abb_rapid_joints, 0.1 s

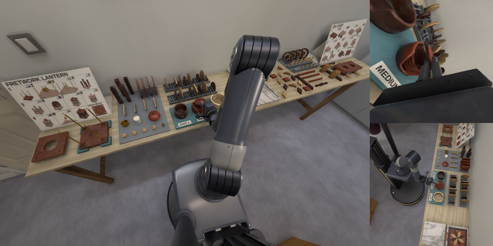R joints 23 45 129 -31 -67 -87, 495 -69 902, 94 11 -31, 31 4 95, 8. Torso joints 474. Base. Head -12 57. Camera 9 139 1486, 53 -11 -84, -20 -98 0
MoveAbsJ [23.0,44.9,128.8,-31.2,-66.6,-86.6], vmax, fine, tool0;
g_MoveTo 7.9;
Set_torso [474.3];
Set_base [0.0,0.0,0.0];
Set_head [-11.6,57.3];

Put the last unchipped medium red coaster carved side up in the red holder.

MoveAbsJ [22.7,46.2,128.5,-30.6,-67.5,-87.2], vmax, fine, tool0;
g_MoveTo 0.0;
Set_base [0.2,0.0,0.0];
